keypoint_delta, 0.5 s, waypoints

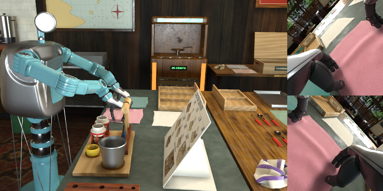R -145 583 1481, 0 100 -2, 100 0 -3, 36, tips 15 21 124, 21 72 125, 4 72 125. L -125 581 1678, 1 100 2, -99 0 14, 36, tips 15 -21 124, 21 -72 125, 4 -73 125. Base. Camera 601, 0 28 96, 100 -1 0

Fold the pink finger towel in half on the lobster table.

R501509502505500500496500500t500500500i500500500m500501500 L500511500499499500499500500t500500500i499501499m500500500 B500500500
